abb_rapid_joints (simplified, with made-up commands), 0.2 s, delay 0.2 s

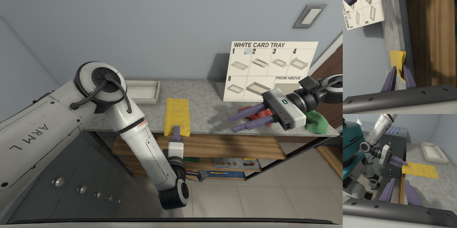R joints 109 78 -120 105 -36 61 -83, 406 -228 1009, 2 79 -61, 100 -3 -1, 36. L joints 92 -15 -138 116 -157 105 59, 437 -25 910, 94 -7 -34, -34 1 -94, 24. Torso joints 389. Base. Head 0 49. Camera 148 0 1356, 66 0 -75, 0 -100 0
T_ROB_R: MoveAbsJ [109.1,78.3,-120.3,105.0,-35.8,61.4,-82.8], v10, fine, tool0;
T_ROB_R: g_MoveTo 36.3;
T_ROB_L: MoveAbsJ [92.0,-15.3,-137.5,115.8,-157.1,104.9,59.0], v10, fine, tool0;
T_ROB_L: g_MoveTo 23.6;
Set_torso [389.2];
Set_base [0.0,0.0,0.0];
Set_head [0.0,48.6];

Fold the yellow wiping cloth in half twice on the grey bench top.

T_ROB_L: MoveAbsJ [91.9,-15.5,-137.3,116.2,-156.8,105.6,59.1], v20, fine, tool0;
Set_head [0.2,48.5];
